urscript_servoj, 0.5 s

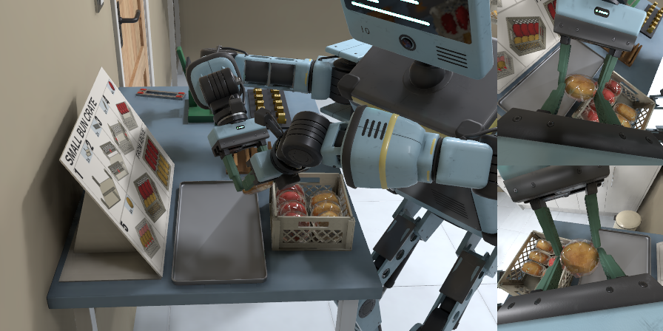R joints 124 56 -76 113 -66 58 -23, 505 -120 131, 15 73 -67, 98 -20 0, 64. L joints 147 15 -103 84 -39 53 134, 510 -95 145, -13 -66 -74, -98 20 -1, 54. Torso joints 305. Base. Camera 1172 625 756, -57 -65 -51, -76 65 1
servoj([2.1691, 0.9717, -1.3316, 1.9786, -1.1593, 1.0081, -0.4068]) # right
rq_move(107) # right
servoj([2.5576, 0.2635, -1.7980, 1.4714, -0.6734, 0.9318, 2.3325]) # left
rq_move(129) # left
set_torso([0.305])
set_base([0.000, 0.000, 0.0000])

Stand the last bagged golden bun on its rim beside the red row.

servoj([2.1707, 0.9791, -1.3268, 1.9795, -1.1523, 1.0147, -0.4111]) # right
rq_move(82) # right
servoj([2.5628, 0.2704, -1.7946, 1.4713, -0.6701, 0.9411, 2.3312]) # left
rq_move(136) # left
set_base([0.000, 0.000, -0.0001])
